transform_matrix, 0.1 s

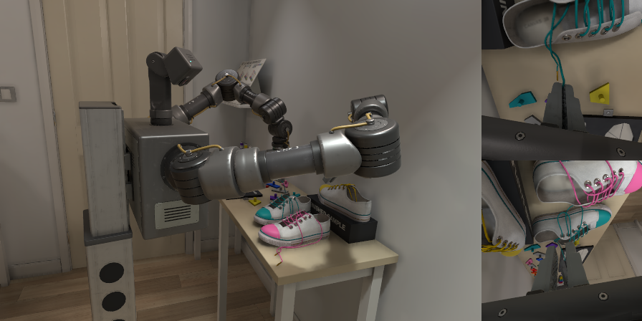R 547 -189 214, -6 59 -81, -99 -10 0, 12. L 549 79 134, 11 -1 -99, -91 41 -10, 2. Base. Camera -154 -898 507, 45 86 -25, 89 -46 4
right matrix: 0.079 -0.995 -0.062 0.547 -0.803 -0.101 0.587 -0.189 -0.590 0.003 -0.807 0.214; gripper: 0.012
left matrix: -0.405 -0.908 0.107 0.549 -0.914 0.406 -0.008 0.079 -0.036 -0.101 -0.994 0.134; gripper: 0.002
base: 0.000 0.000 0.000

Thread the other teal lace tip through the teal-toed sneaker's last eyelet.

right matrix: 0.078 -0.995 -0.061 0.547 -0.804 -0.100 0.586 -0.188 -0.589 0.004 -0.808 0.214
left matrix: -0.752 -0.649 0.115 0.540 -0.659 0.743 -0.119 0.082 -0.008 -0.165 -0.986 0.171; gripper: 0.000
